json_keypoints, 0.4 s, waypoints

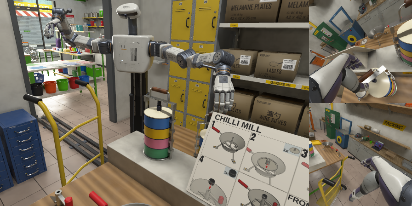R 385 -384 587, 20 36 -91, 98 -4 20, 96, tips 15 -12 123, 21 106 124, 4 106 125, -13 107 122, -28 104 102. L 714 605 337, 5 1 -100, -100 -2 -5, 60, tips 15 -9 125, 21 -84 125, 4 -84 126, -13 -85 122, -27 -87 109. Base. Camera 1531 521 638, -92 -21 -34, -23 97 2
{"right": {"points": [361.2, -427.2, 695.9, 328.3, -381.1, 575.2, 441.9, -386.1, 598.1], "thumb": [15.0, -12.0, 123.1], "index": [21.1, 105.7, 124.2], "middle": [4.0, 106.2, 125.3], "ring": [-12.5, 106.7, 121.6], "little": [-28.1, 104.4, 102.2]}, "left": {"points": [708.1, 603.4, 457.4, 673.5, 604.4, 335.7, 753.5, 605.9, 339.3], "thumb": [15.1, -9.0, 124.7], "index": [21.2, -84.0, 125.1], "middle": [4.1, -84.2, 125.6], "ring": [-12.7, -85.1, 122.0], "little": [-27.4, -86.5, 108.9]}, "base": [0.0, 0.0, 0.000]}

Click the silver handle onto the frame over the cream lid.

{"right": {"points": [360.7, -427.7, 695.8, 327.7, -381.6, 575.2, 441.3, -386.5, 598.1], "index": [21.1, 105.6, 124.3], "middle": [3.9, 106.2, 125.3], "ring": [-12.6, 106.7, 121.6]}, "left": {"points": [654.4, 599.9, 505.4, 619.9, 600.9, 383.8, 699.4, 602.5, 387.2], "thumb": [15.1, -9.1, 124.7], "index": [21.1, -84.4, 125.0], "middle": [4.0, -84.4, 125.6], "ring": [-12.7, -85.3, 122.0], "little": [-27.3, -86.6, 108.9]}}
